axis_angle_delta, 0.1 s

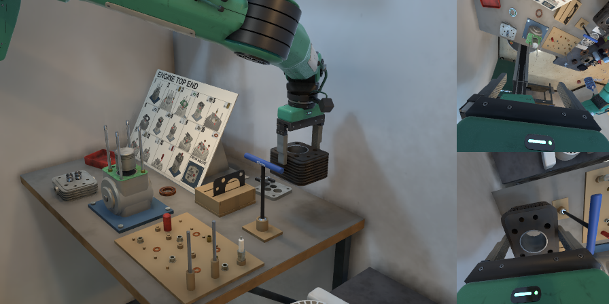R 615 -469 167, -1 0 -100, -96 28 1, 98. L 603 -61 559, -55 -7 -83, -1 -100 9, 110. Base. Camera -348 -987 610, 74 56 -38, 60 -80 -1

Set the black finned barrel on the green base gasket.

right position: 0.2 0.2 7.2; rotation: 0.19 -0.24 0.95 1.6; gripper: 8.8
left position: 0.0 0.0 -0.1
base: 0.0 0.0 0.0
